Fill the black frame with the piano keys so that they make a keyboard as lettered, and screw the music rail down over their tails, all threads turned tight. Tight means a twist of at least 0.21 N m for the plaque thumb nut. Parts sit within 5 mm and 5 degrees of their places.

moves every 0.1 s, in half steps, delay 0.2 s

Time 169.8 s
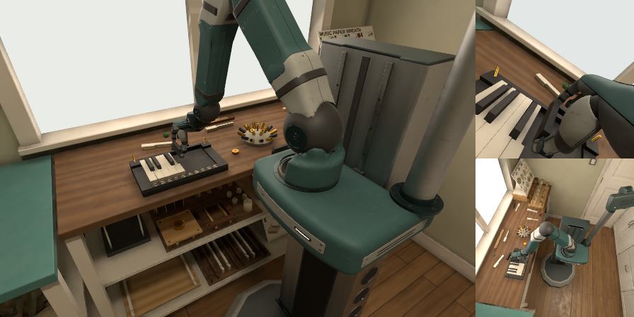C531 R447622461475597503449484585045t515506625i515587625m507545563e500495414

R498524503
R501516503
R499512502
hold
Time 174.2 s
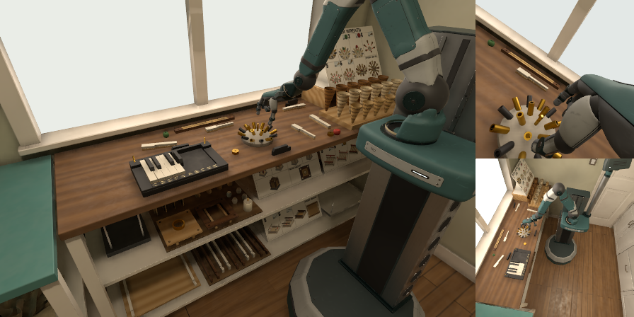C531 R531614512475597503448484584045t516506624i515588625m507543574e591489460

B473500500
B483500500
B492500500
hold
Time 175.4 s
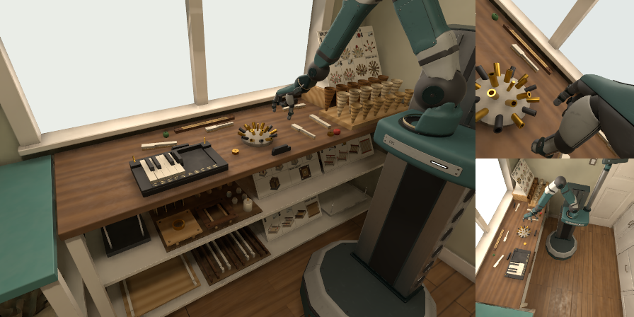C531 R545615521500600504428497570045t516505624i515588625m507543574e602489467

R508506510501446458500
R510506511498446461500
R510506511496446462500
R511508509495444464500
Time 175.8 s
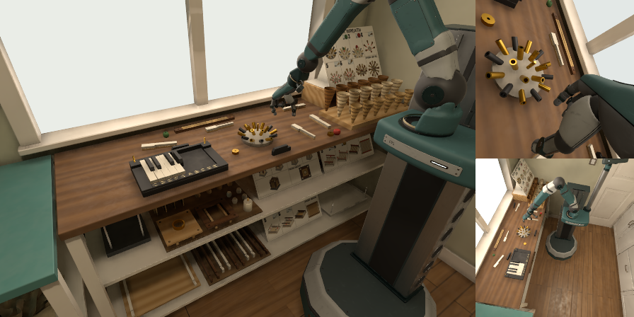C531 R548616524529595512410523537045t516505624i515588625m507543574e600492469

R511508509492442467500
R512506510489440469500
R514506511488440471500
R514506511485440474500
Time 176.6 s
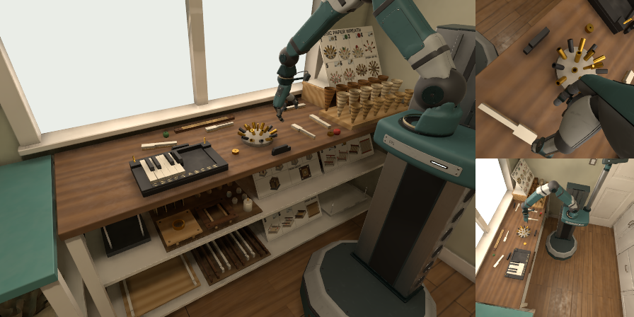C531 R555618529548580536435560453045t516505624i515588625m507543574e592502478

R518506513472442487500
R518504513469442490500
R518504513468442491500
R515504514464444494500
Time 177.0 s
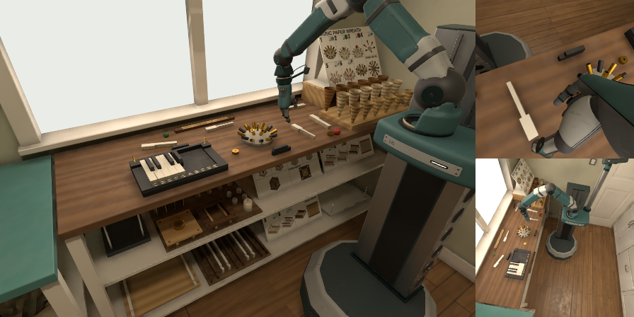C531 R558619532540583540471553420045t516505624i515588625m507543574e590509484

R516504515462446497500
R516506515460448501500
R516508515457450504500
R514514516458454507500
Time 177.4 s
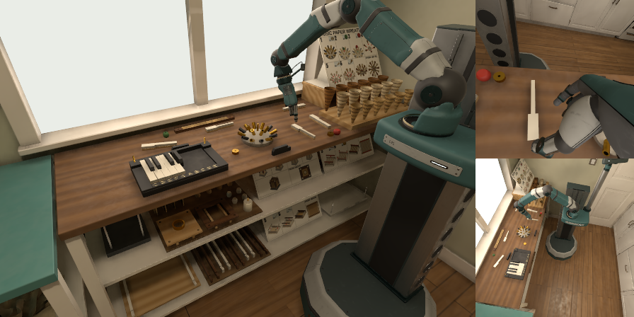C531 R562620535527592530510528404045t516505624i515588625m507543574e588518490

R508536510468468506500
R504552505483482504500
R500538500493492503500
hold
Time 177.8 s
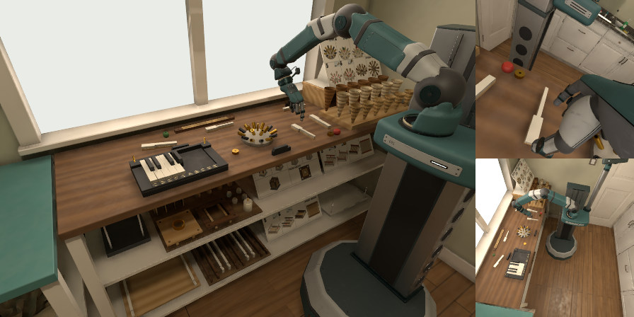C531 R565626538517598510537503407045t516505624i515588625m507543574e587530497

hold
hold
R497520501
R496540502
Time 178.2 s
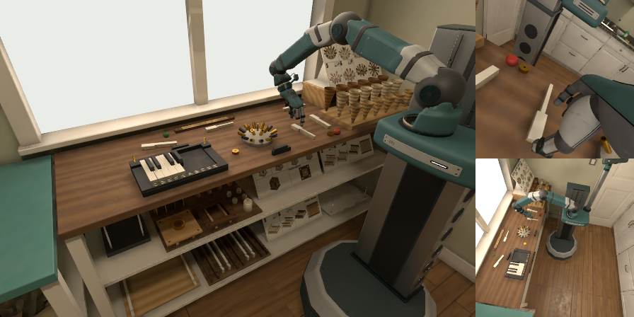C531 R565629537516598508539502408045t516505624i515588625m507543574e587531497

R497540501
R500530500t500504500i500495500
R502514501
R505504503500502500500t500501500i500499500
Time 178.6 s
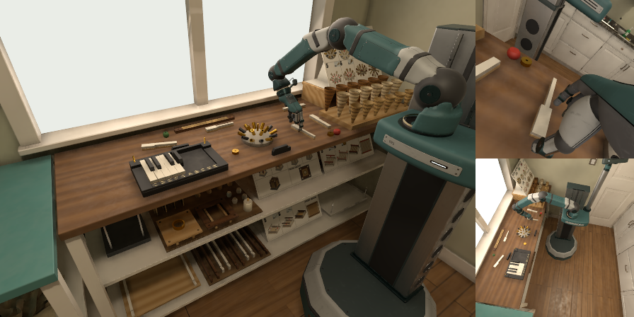C531 R564637538516598508539502408045t516506624i515588625m507543574e586537499

R503500502t500504500i500496500
Ri500495500
Rt500509500
Rt500504500i500495500
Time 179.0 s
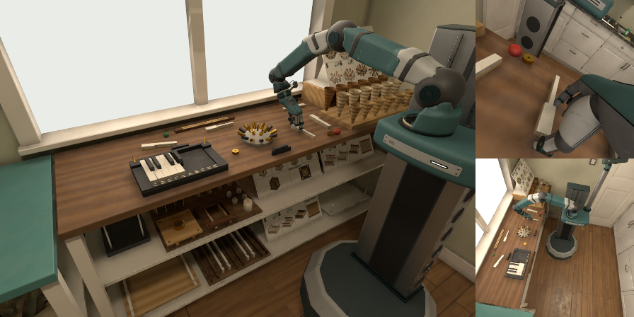C531 R565638538516598508538502408039t516509624i515583625m507543574e586538499

R500500500t500503500i500496500
Rt499500500i500497500
Rt500506499i501493499m500500498
Rt501511499i501489499m500500497
Rm500500497
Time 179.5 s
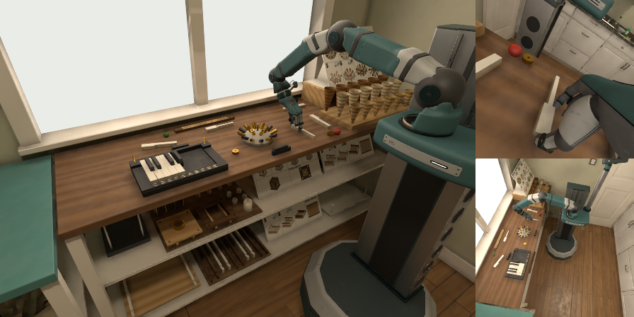C531 R565638538516598508538502408033t515513625i515579625m507543574e586537499

Rt501513499i501488499m500500497
Ri501488498m500500497
R500486500m500500497
R500464500m500500497
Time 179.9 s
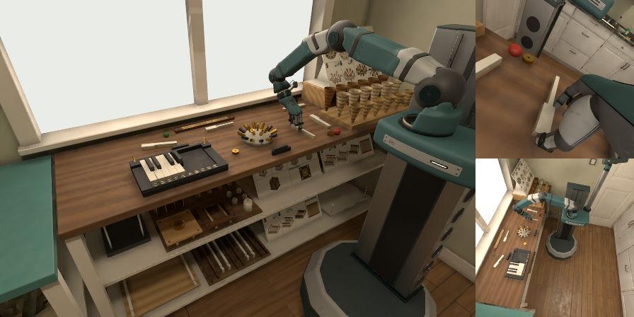C531 R565638538516598508538502408031t516514625i515577625m507543570e586538499

R500436500
R500412500m500500497
R500410500
R500424500m500500497
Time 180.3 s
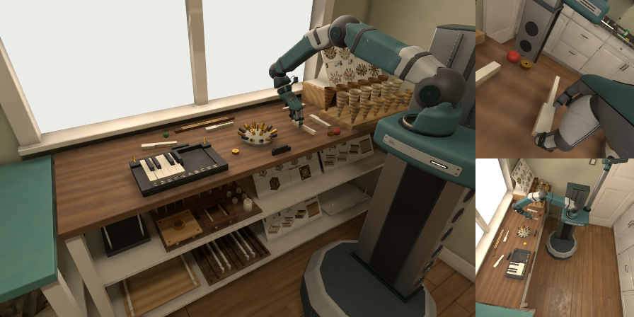C531 R565628538516598509538502408031t516514625i515577625m507543567e588529497

R501450498
R500478500
Rt501513498m500501499
hold
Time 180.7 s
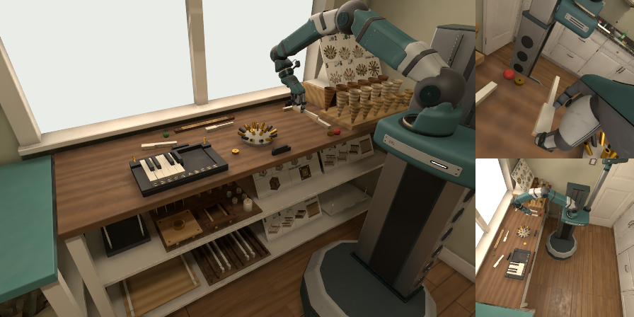C531 R565613538516598509538502408031t516514625i515577625m507543564e589523494

hold
B502500500
B507500500
B515500500
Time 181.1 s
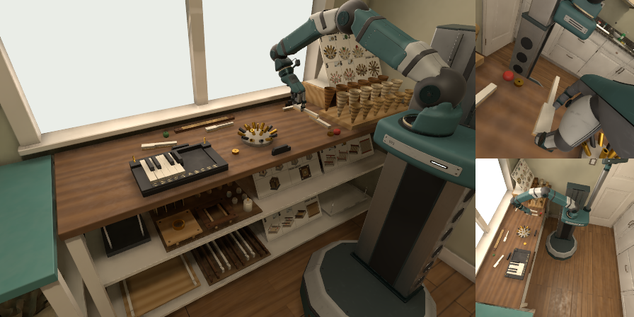C531 R565614538516598508538502408031t516515624i515577625m507544563e589523494

B524500500
B532500500
B539500500
B546500500
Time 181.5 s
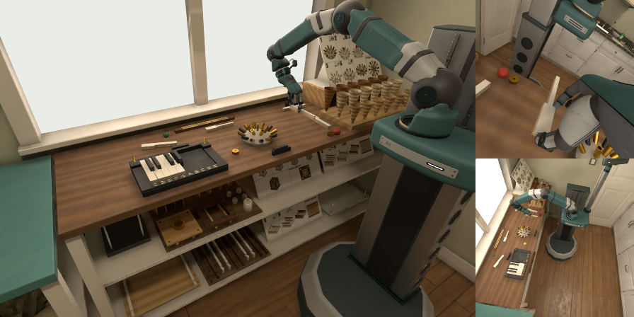C531 R558614534516598508538502408031t516515624i515577625m507544563e581523489

B552500500
B558500499
B562500499
B565500500
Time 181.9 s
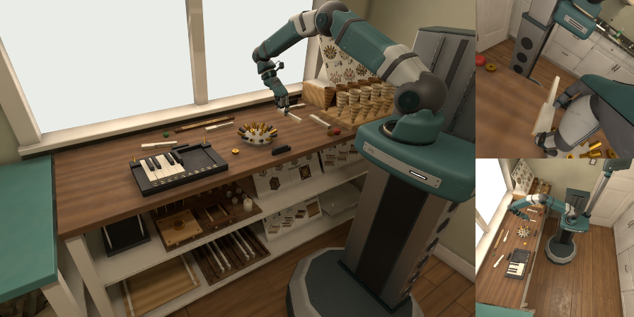C531 R540614523516598508538502408031t516515624i515577625m507544563e562523478

B568500500
B570500500
B570500500
B569500500
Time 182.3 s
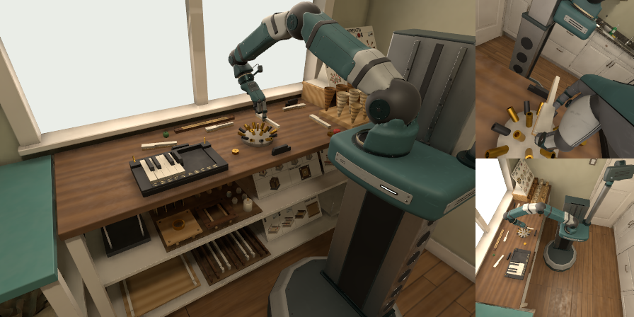C531 R515614509516598508538502408031t516515624i515577625m507544563e536523463

B568500499
B566500499
B563500500
B559500500
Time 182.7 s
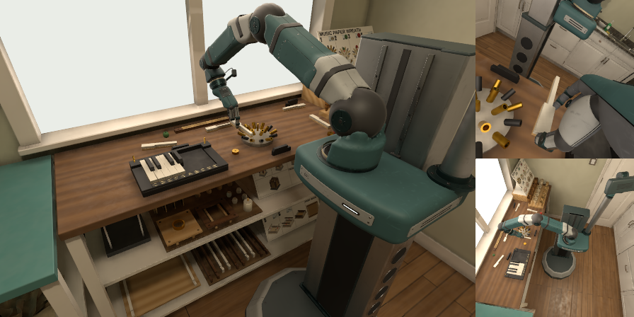C531 R489614493516598508538502408031t516515624i515577625m507544563e511523447

B553500500
B547500500
B540500500
B533500500
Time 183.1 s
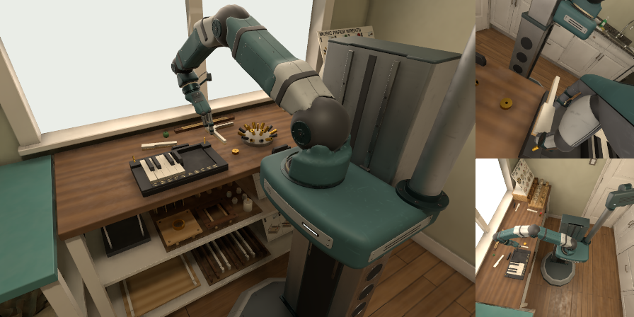C531 R468614480516598508538502408031t516515624i515577625m507544563e491523435

B526500500
B518500500
B509500500
hold
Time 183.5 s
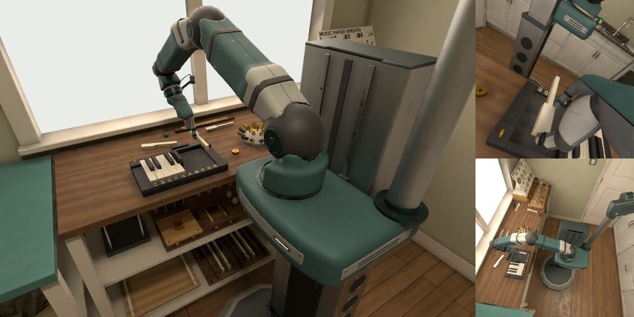C531 R456614473516598508538502408031t516515624i515577625m507544563e480523429

hold
hold
hold
R500472496507508497500
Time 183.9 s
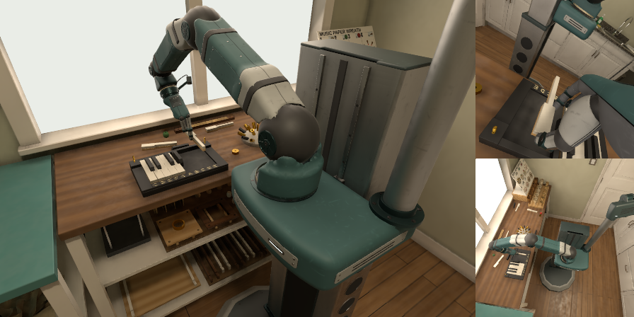C531 R455614473516598508538502408031t516515624i515577625m507544563e480523429

R500446493515518495500
R500454488526526493500
R501478484529534492500
R501494484531538491500
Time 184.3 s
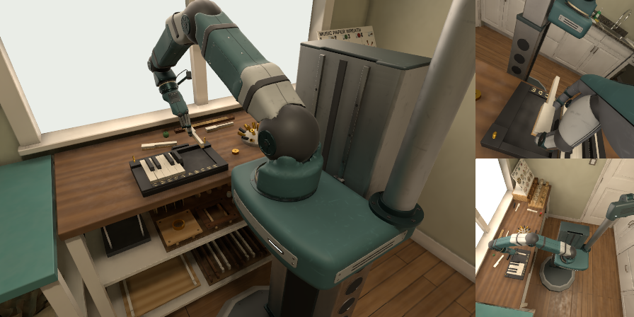C531 R455606472520597515530509405031t516515624i515577625m507544563e482515425

R500498486530542493500
R500500486529542495500
R501500487528542496500
R502500489527542498500
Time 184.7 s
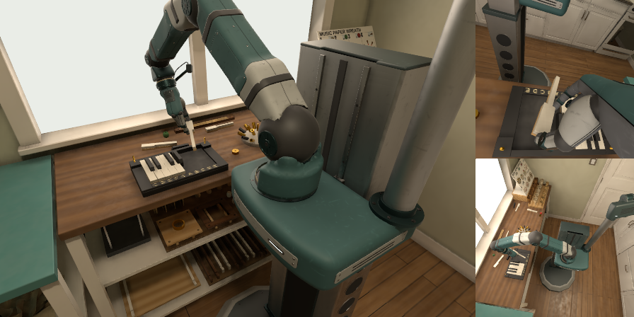C531 R456605469532590529502530405031t516515624i515577625m507544563e484507419

R502500489526544500500
R502502489525544502500
R502500489524544503500
R502500489523546505500
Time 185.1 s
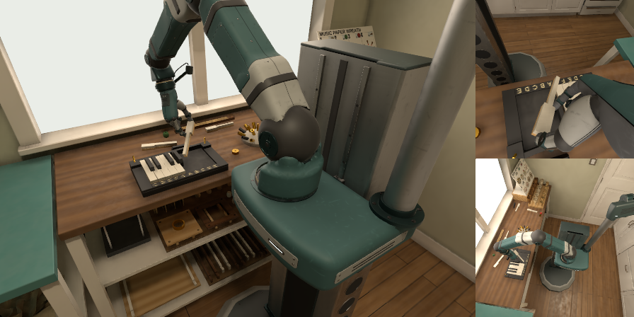C531 R456605466544583534472549417031t516515624i515577625m507544563e486501414

R502500489520546506500
R502500489519546507500
R502500489518546509500
R501498491517548511500
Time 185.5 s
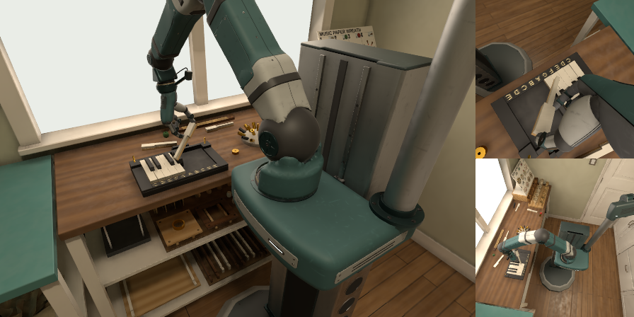C531 R456605463552579531445559441031t516515624i515577625m507544563e489496410

R503498492517548511500
R504500490516546512500
R502500489513546513500
R501498491512548515500
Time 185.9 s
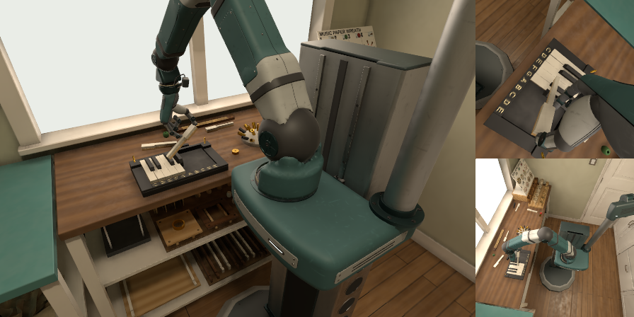C531 R457605461556580522425560473031t516515624i515577625m507544563e493492406

R503498492513548517500
R504498490511546516500
R502496489510546518500
R502498489509546520500
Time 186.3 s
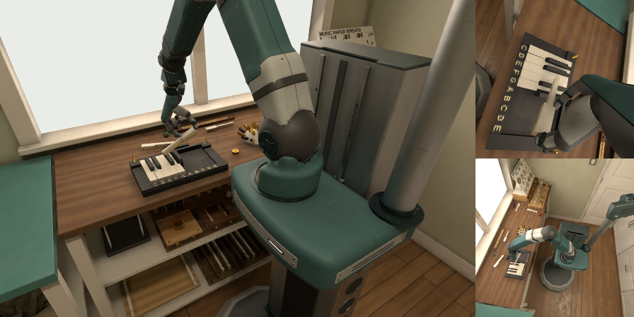C531 R457605459552585510415551508031t516515624i515577625m507544563e497488402

R505498489508546521500
R506498490508544521500
R506498490507544523500
R504500490506544525500
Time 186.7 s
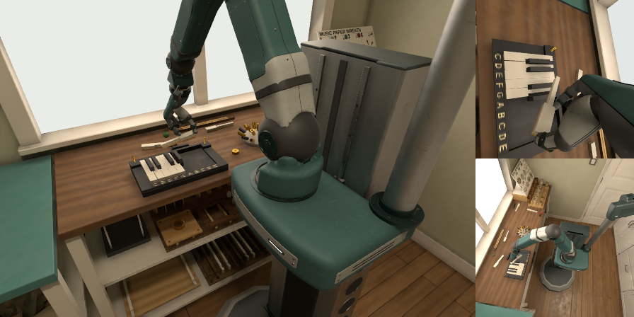C531 R458605456540592499417537541031t516515624i515577625m507544563e502484397

R504498490505544527500
R506498490503544525500
R507500488502542527500
R507504488502542530500
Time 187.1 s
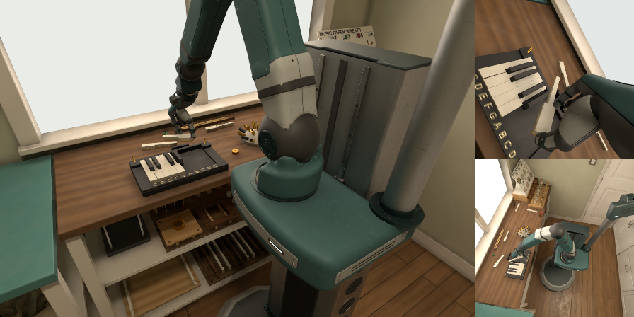C531 R458605453520598492430520569031t516515624i515577625m507544563e506482393

R507514488502540530500
R506542490501536529500
R505570492500530526500
R504578493499520516500
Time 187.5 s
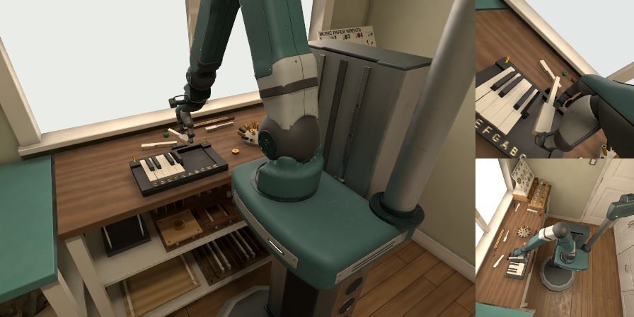C531 R458607451495599491452505587031t516515624i515577625m507544563e506482393

R504568498500508507500
R503538499
R501512498500500500500
hold
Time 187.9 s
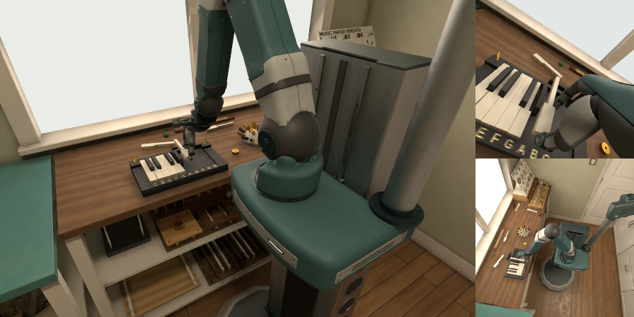C531 R459622450484598492463501593031t516515624i515577625m507544563e499488404

hold
R503524499
R504544498
R501534503
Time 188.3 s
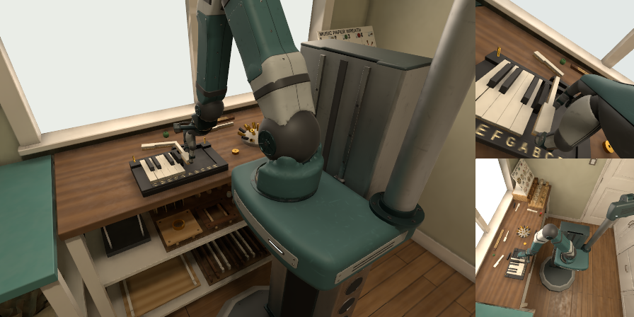C531 R459623450484598492463501593031t516515624i515577625m507544563e498490406

R497516505
R499512502
R500518500
R495514497
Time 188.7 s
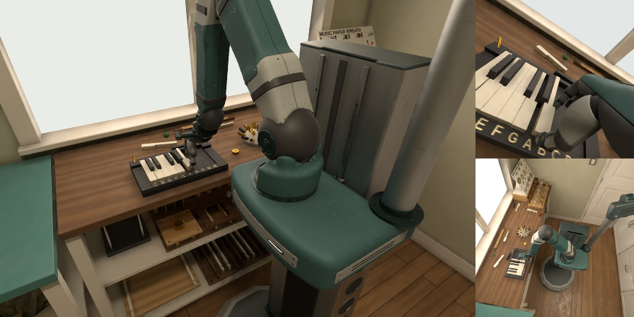C531 R459630450484598492463501593031t516515624i515577625m507544563e494494410

R490504494501500503500
R491502492
R493504493499500502500t500509499i500490499
Rt500503500i500497500
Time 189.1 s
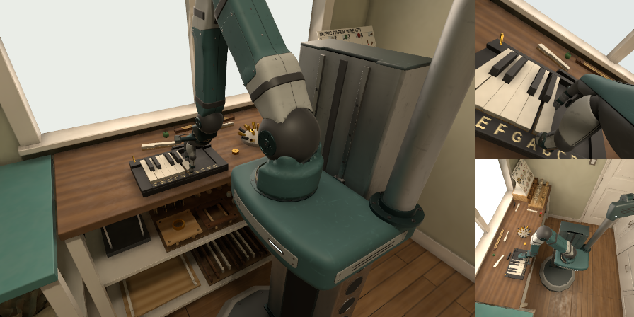C531 R457632449483598492462501593031t516515624i515577625m507544563e493495411

Rt501498500i500501500
Rt502496500i501503500
Rt502494500i501504500
Rt501493500i500505500m500499505
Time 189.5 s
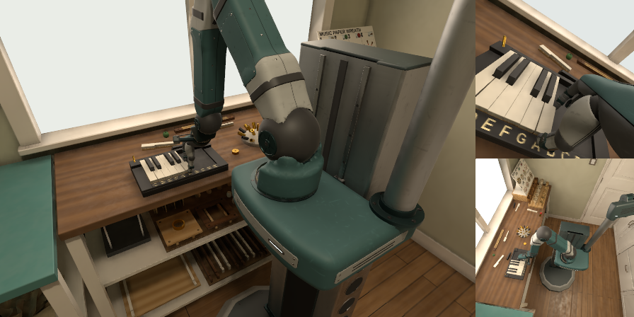C531 R457632449483598491462501593032t514515624i515580625m507544563e492495411

Rt501493500m500500506
Rt501494500m500501507
R500498500t501495500m500500506
R501480498m500499505
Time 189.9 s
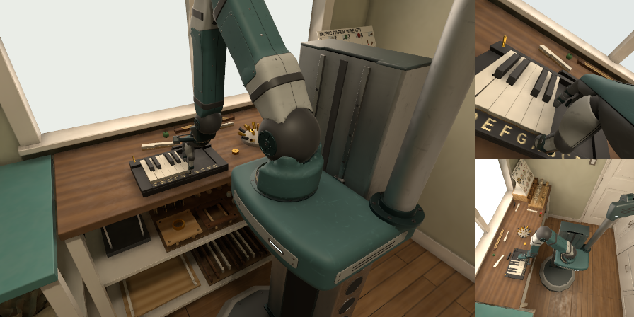C531 R457632449483598491462502593039t515510624i515585625m507544568e492495411

R502456501t500496500i500503500
R503432514502498497500t499498500m500500502
R507420530504496493500t499500500i500503500
R513436558509492489500
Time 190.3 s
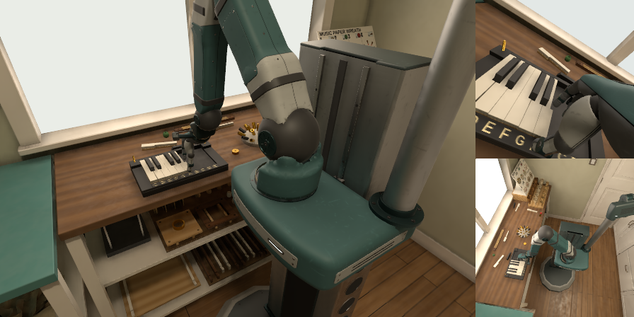C531 R457626449483598492462501593045t516505624i515586625m507543573e498489404

R519464583513486482500
R519484597516482479500
R522496601516482479500
R524498600514482478500
